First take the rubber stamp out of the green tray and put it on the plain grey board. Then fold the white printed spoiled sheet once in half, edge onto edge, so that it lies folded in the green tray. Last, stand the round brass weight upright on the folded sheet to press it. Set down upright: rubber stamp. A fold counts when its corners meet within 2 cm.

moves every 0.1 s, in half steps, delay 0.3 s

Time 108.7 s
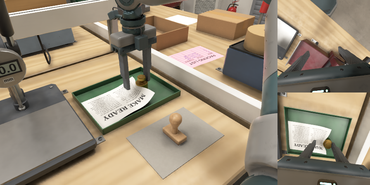C535 R497593393501600501581499558069e573513360 L383547260500600500482500402128e443515211

R502494498500500500500
hold
hold
hold
hold
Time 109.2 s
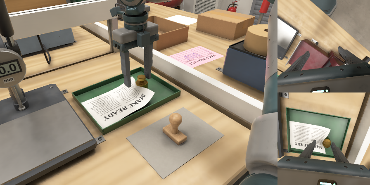C535 R498591394500600500581500558069e575513359 L383546260500600500482500402128e442514210

R502498496500500500518 L504500496
hold
hold
hold
R500502496
R496512492 Le500498496
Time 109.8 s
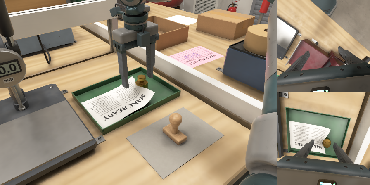C535 R498591394500600500581500558087e575513359 L383546260500600500482500402128e442515211

R494522492
R494532494
R496536496
R500538496
R502532496
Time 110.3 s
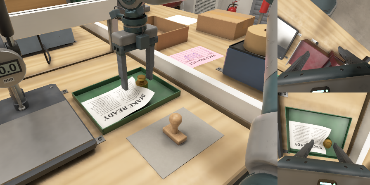C535 R497593393500600500581500558087e575513359 L383546260500600500482500402128e442514211

hold
hold
hold
hold
R500498498500500500496
